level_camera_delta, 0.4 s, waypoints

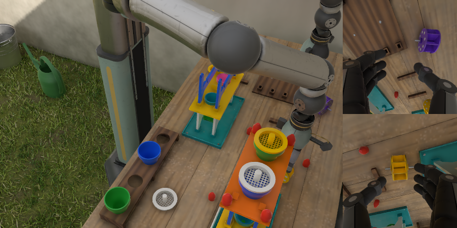R 338 832 612, -1 100 -2, -61 -3 -80, 52, tips 0 -36 145, 23 35 147, 0 35 147, -23 35 147. L 481 800 955, 0 100 1, 59 0 -81, 52, tips 0 36 145, 23 -34 146, 0 -34 146, -23 -34 146. Base. Camera 943, -1 72 69, 100 1 0

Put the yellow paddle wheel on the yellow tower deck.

R497545501500500500501t500500500i500501499m500499499r500499499 L500500499500500500501t500500500i500500500m500500500r500500500 B500500500
